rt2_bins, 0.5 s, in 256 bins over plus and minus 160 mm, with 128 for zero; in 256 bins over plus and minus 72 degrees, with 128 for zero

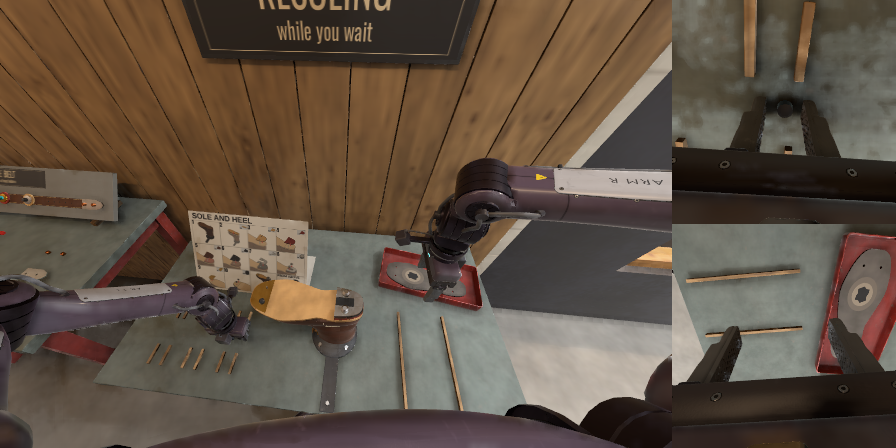R 385 -243 309, 0 0 -100, 98 -17 0, 80. L 383 293 14, 0 0 -100, -17 -99 0, 32. Base. Camera 135 -6 800, 68 -5 -74, -7 -100 0

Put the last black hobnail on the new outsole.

0 128 128 128 128 128 128 70 128 128 129 128 128 128 255 128 128 128
